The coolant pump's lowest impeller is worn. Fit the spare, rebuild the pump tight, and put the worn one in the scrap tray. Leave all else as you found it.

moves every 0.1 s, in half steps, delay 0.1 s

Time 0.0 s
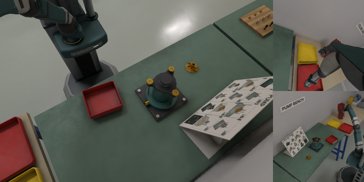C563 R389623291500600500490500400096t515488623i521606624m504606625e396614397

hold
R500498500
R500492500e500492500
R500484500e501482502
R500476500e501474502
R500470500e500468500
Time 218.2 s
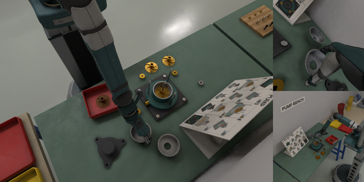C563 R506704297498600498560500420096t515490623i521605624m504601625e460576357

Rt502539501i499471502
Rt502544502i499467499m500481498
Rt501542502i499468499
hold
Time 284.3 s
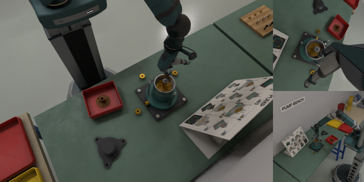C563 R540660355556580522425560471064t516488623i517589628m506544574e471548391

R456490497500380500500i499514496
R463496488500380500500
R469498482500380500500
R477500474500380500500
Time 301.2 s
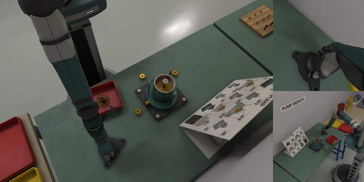C563 R469704280500600500534500406056t515511624i524581625m506582625e441575347

Rt500504500i500500501m500495500
Rt500499500i500501500m500495500
Rt500505500i499497500m500498500
Rt501518498i499490499m500493498
Rt502530494i499485498m500488496
Rt502532492i499485497m500486495
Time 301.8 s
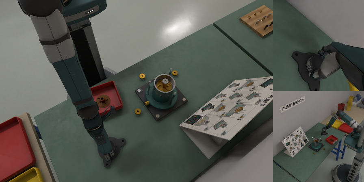C563 R469704280500600500534500406050t515513625i524578626m506578625e441575347

Rt502533492i499483497m500484496
Ri498482497
R502500499
hold
R500498500
R499492498
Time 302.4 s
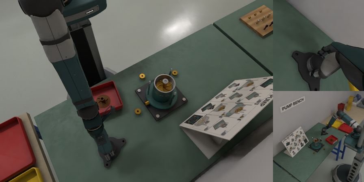C563 R470704280500600500534500406048t515515624i524578626m506578625e441575347

R499482498
R503470503
R508460510500498500500
R521448522500494500500
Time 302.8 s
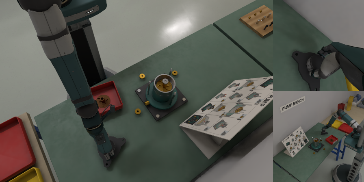C563 R470699280500600500534500406048t515514624i524578626m506578625e441572348

R534438534500490500500
R546434547500488500500
R553434555500486500500
R559434559500486500500
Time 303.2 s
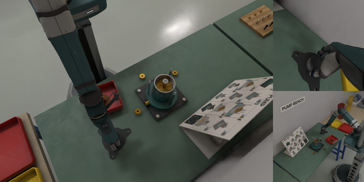C563 R478686288500600499541499409048t515514624i524578626m506577625e443560355

R559434561502486499500
R560436563503484501500
R562436562503484501500
R562436562500484500500
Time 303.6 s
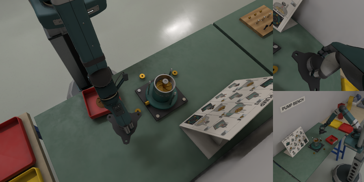C563 R490672301500600500551500414048t515514624i524578626m506577625e446548365

R563440564500482500500t504533492
R567448569500482500500
R570460572502482499500
R575468574502480499500
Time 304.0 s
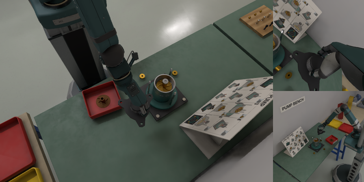C563 R503660315500600499562499422048t516514625i524578626m506577625e449539377

R576474576500478500500
R576480576500478500500
R574484577502480499500
R568488573502482499500
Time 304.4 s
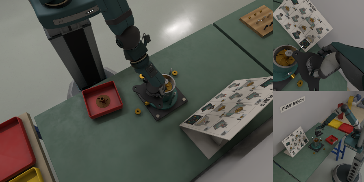C563 R518655331500600499574500432048t516514625i524578626m506577625e453535386

R561492565502484499500
R551506556500486500500
R543520546500488500500
R528528528
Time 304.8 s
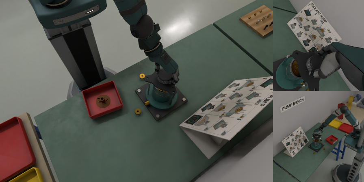C563 R530655344500600500581500442048t516514625i524578626m506577625e457536391

R511526511
R501516504
R501504502500500500500
R501500502
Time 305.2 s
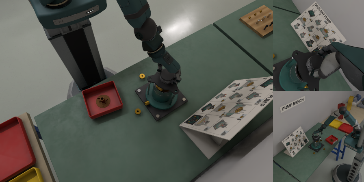C563 R533660346500600500582500443048t516514625i524578626m506577625e461539391

Rt502533492
R500500500500498500500
R498504501496494501500
R498508501494492502500
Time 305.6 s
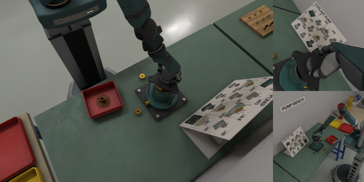C563 R533660346500600500583500444048t516514625i524578626m506577625e461539391

R498508501
R500506500
R500506500
R500504500
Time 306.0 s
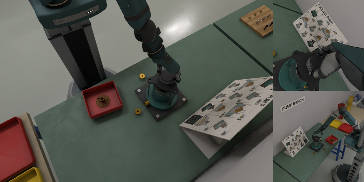C563 R533662346499600498584500446048t516514625i524578626m506577625e462540390

R500504500
R500506500
R500506500
R500506500
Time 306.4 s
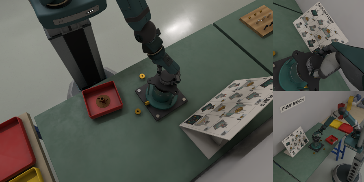C563 R533663346499600498584500446048t516514625i524578626m506577625e463540390

R498504501
Rt501533492
hold
hold
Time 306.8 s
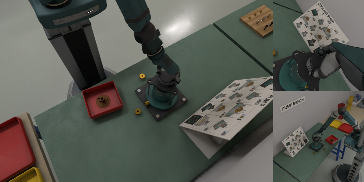C563 R532664346499600498584500446048t516514625i524578626m506577625e463541389

R500504500
R500510500
R500512500
R497510499
